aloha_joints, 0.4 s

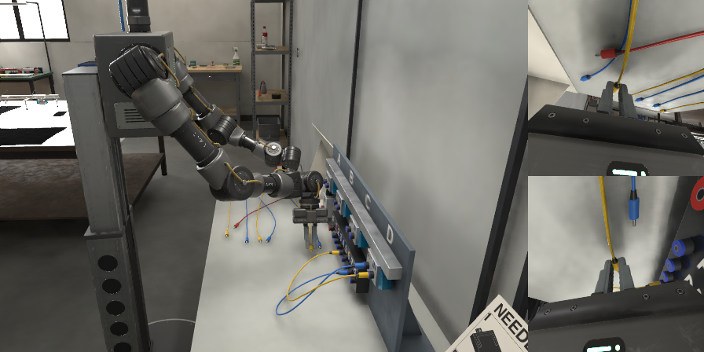R joints 31 0 -41 56 11 -97 120, 544 -176 45, -4 -41 -91, 99 -13 1, 11. L joints 33 14 -47 55 15 -91 106, 573 348 49, 4 61 -79, -100 3 -3, 11. Torso joints 932. Base. Camera 222 -1265 731, 14 92 -37, 99 -15 0
[0.578, 0.236, -0.825, 0.956, 0.268, -1.585, 1.856, 0.10, 0.549, -0.006, -0.714, 0.973, 0.191, -1.690, 2.096, 0.10, 0.932, 0.000, 0.000, 0.000]

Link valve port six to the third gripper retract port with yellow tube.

[0.534, 0.352, -0.916, 1.378, 0.266, -1.688, 1.787, 0.00, 0.513, 0.125, -0.786, 1.292, 0.108, -1.789, 1.959, 0.00, 0.932, 0.000, 0.000, 0.000]
